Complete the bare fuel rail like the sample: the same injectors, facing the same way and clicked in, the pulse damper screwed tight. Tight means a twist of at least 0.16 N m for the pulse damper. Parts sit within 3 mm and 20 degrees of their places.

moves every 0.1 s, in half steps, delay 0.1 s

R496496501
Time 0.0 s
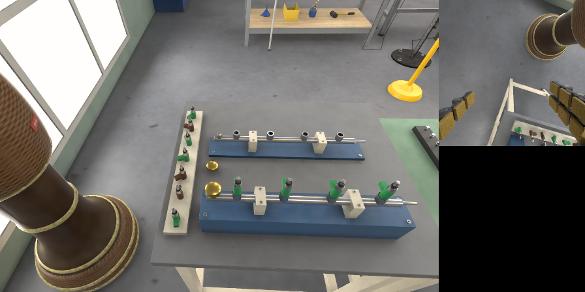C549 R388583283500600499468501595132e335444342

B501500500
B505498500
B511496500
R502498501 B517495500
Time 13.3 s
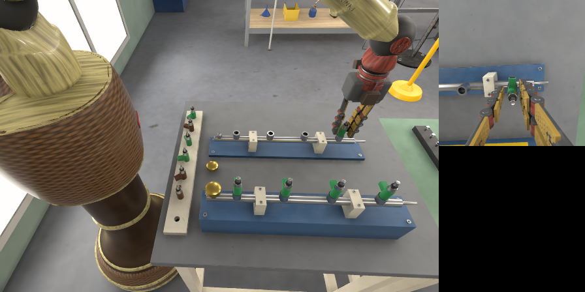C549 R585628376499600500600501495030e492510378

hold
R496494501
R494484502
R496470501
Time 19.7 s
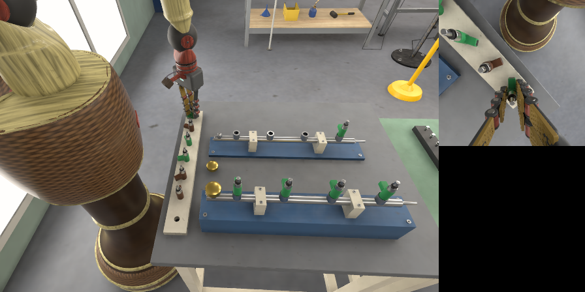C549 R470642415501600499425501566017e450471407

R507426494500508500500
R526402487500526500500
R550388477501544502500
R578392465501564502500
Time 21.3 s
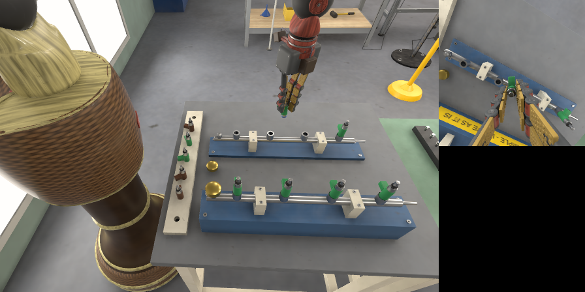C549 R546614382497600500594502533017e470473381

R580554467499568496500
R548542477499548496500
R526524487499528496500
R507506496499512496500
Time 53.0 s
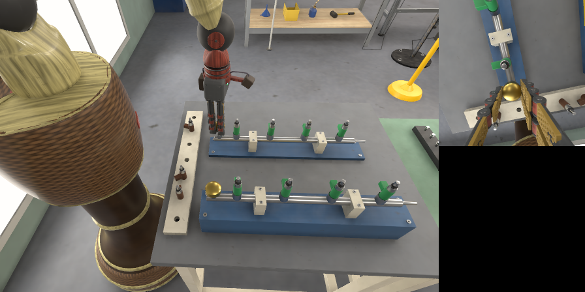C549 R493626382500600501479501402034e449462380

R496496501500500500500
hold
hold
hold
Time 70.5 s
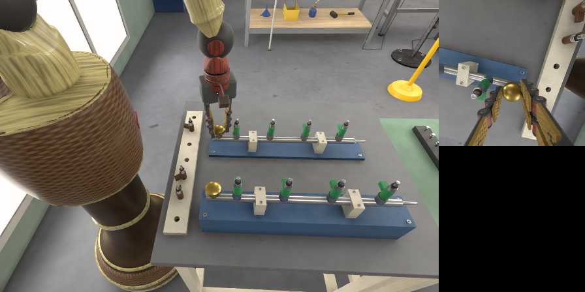C549 R494630381502600500401502487034e452464381

R498498501500624500500
R498498501500624500500
R498498501500624500500
R498498501500624500500
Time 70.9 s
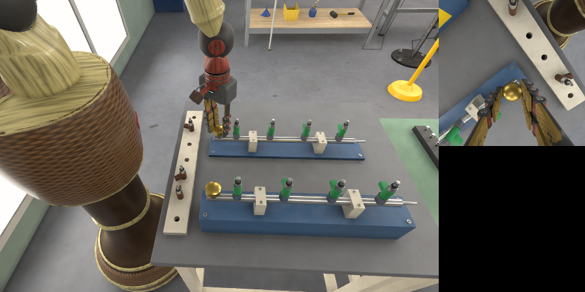C549 R493630381501600499428502570034e452464381

R498498501502624499500
R498498501502626499500
R498498501500626500500
R498498501500624500500
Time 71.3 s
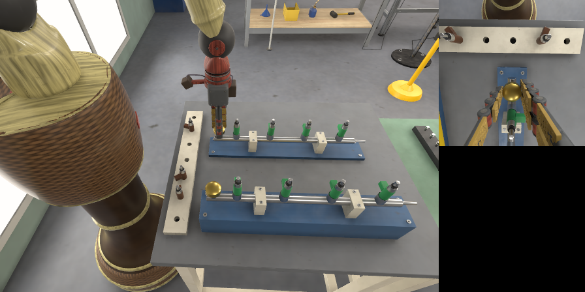C549 R493630380500600499510501599034e452465381

R498498501500624500500
R498498501500624500500
R498498501500624500500
R498498501500624500500
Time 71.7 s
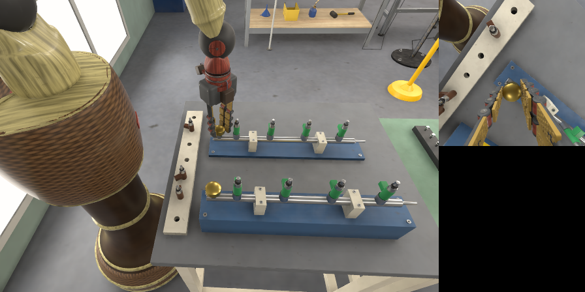C549 R492630381498600500590502544034e452465380

R498498501499624498500
R498498501499624498500
R498498501500624500500
R498498501500624500500
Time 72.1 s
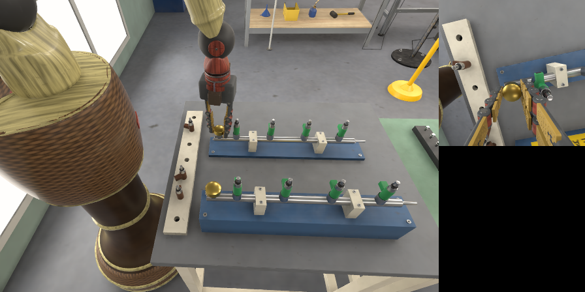C549 R492630381499600500595501468034e452465380

R498498501500624500500
R498498501500624500500
R498498501500598500500
R498498501500550500500
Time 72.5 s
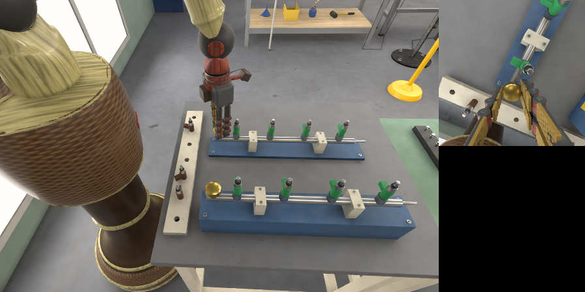C549 R492630382499600501535501406034e452465380

hold
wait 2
R498496499500500500514
R498496499500500500508
hold
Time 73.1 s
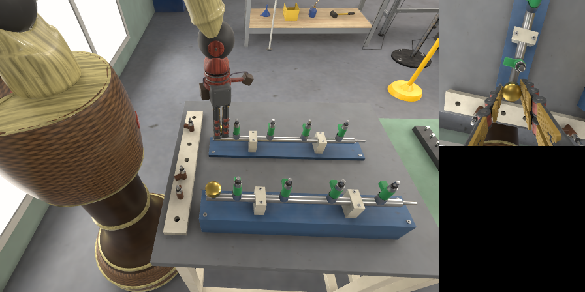C549 R492630382500600501523501403034e452465380

hold
hold
hold
R498498501
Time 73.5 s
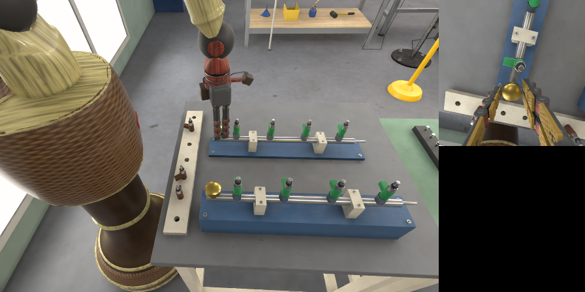C549 R492630382500600501523501403042e452464380

hold
R498498501500472500500
R498496501500424500500
R498496499500390500500
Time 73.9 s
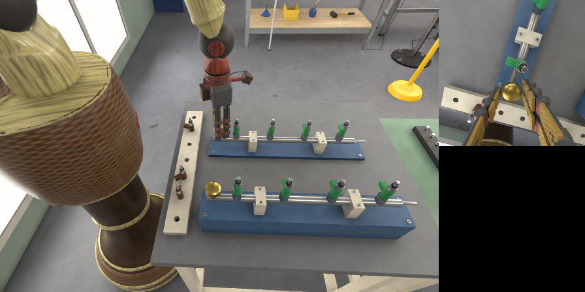C549 R492630382499600501537501407042e452465380

R498498499500378500500
R496498499500376500500
R498498501502376499500
R498496501502376499500
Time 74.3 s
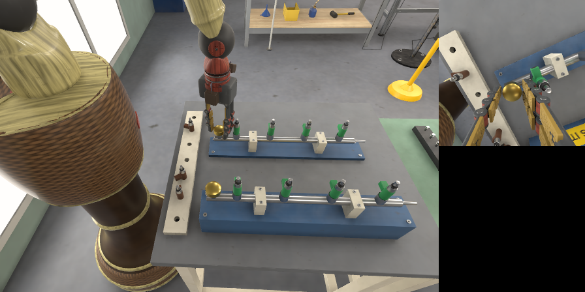C549 R492630381499600500595501469042e452465380

R498496501500376500500
R498496501500376500500
R498498499500376500500
R498498499500378500500
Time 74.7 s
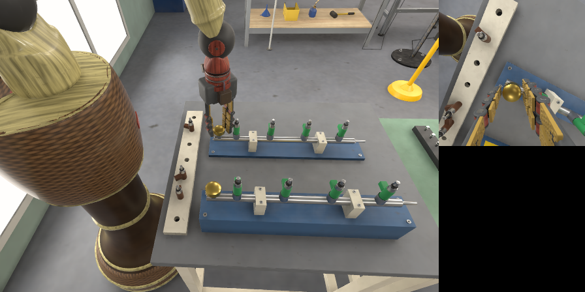C549 R492630381499600499583501555042e452465381

R498498499500376500500
R498496501500376500500
R498496501500376500500
R498496501500376500500
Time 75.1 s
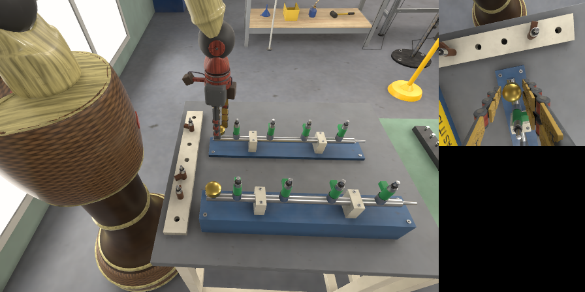C549 R493630380500600499498501600042e452465381

R498498499500376500500
R498498499500376500500
R498498499500376500500
R498496501500376500500
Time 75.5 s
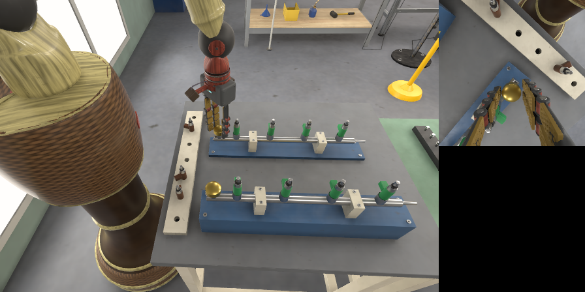C549 R493630381501600499420501560042e452465381

R498498501500378500500
R500498500500378500500
R498498499500376500500
R498496499502376499500
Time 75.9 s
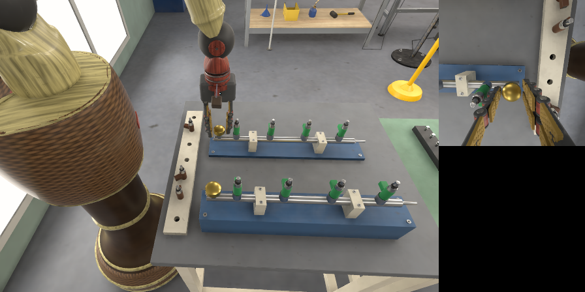C549 R494630381501600500401501487042e452465381

R498496499500376500500
R498496501500376500500
R498498501500376500500
R496498501500402500484
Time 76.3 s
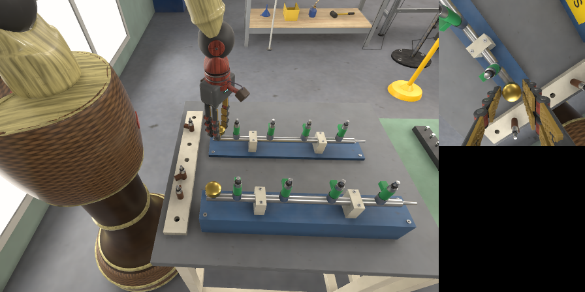C549 R493630382500600501459501409042e453464381

R498498501500450500500
R498496501
R498496499
hold
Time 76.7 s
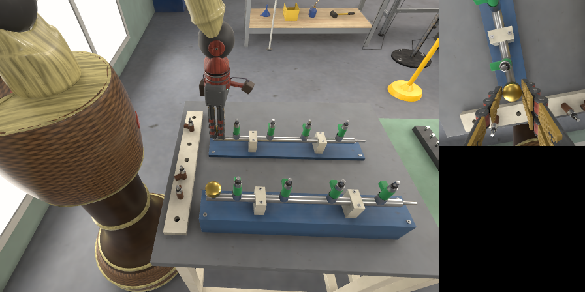C549 R493630382500600501480501402035e453464381

hold
hold
hold
R498496501500528500500
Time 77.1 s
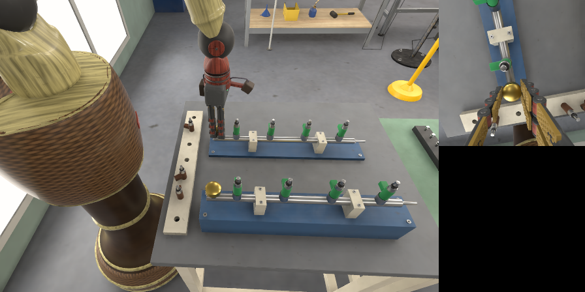C549 R493630382500600501480501402034e453464381

R498496501500574500500
R498496499500610500490
R498496499499622498500
R498496499499624498500
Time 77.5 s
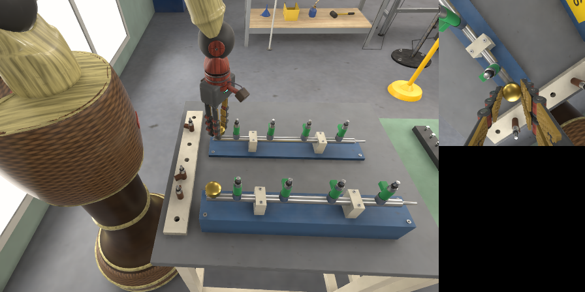C549 R493630382501600500423501437034e452464381

R498496499500624500500
R498496499502624499500
R498496499500624500500
R498496499500624500500
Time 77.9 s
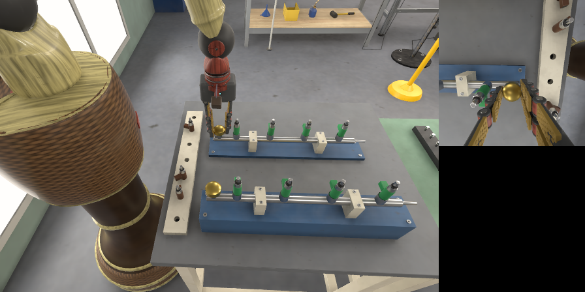C549 R494630381501600500402501521034e452465381

R496496499500624500500
R496496499500624500500
R496496499500624500500
R496496499500624500500
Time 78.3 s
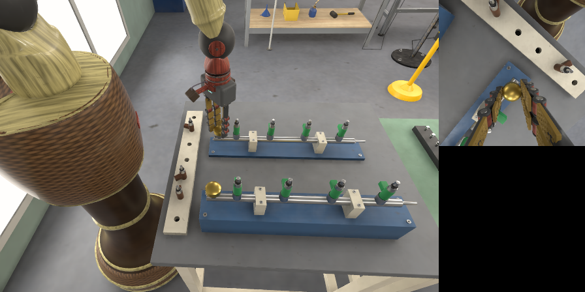C549 R493630380500600499455501589034e452465380

R496496499500624500500
R496496499500624500500
R496496499500624500500
R496496501500624500500
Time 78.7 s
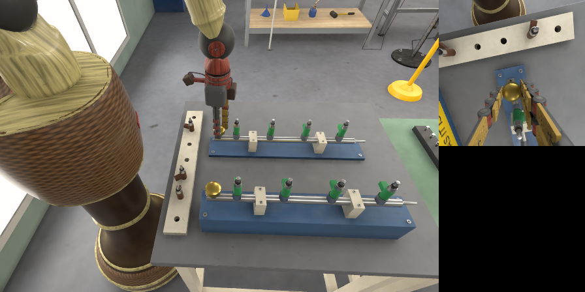C549 R492630380499600499542501591034e452465380

R496496501500624500500
R496496501500624500500
R496496501500624500500
R498496501500624500500
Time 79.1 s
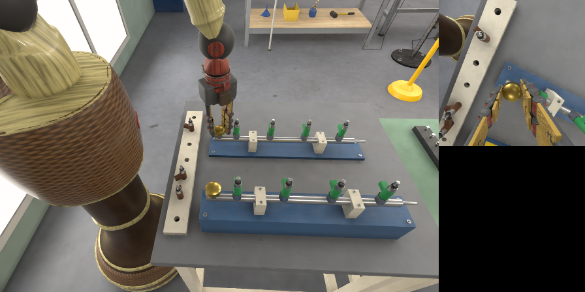C549 R492630381499600500597501524034e452465380

R498496501500624500500
R498496501500624500500
R498496501500624500500
R498496501500624500500
